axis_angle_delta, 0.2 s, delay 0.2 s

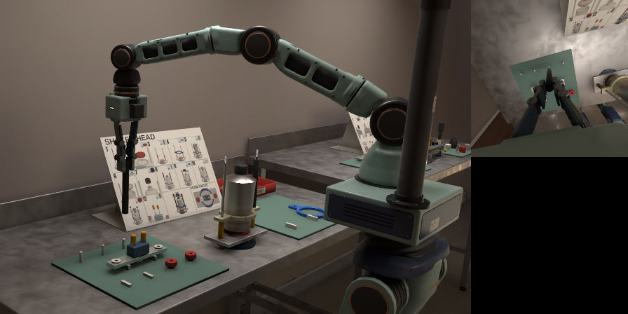R 644 278 244, -1 -1 -100, -1 -100 1, 17. Base. Camera -506 1276 619, 60 -77 -22, -78 -63 7

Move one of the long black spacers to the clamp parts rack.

position: 0.1 0.0 -1.4; rotation: 0.46 -0.89 -0.06 0.6; gripper: 0.9
base: 0.0 0.0 0.0
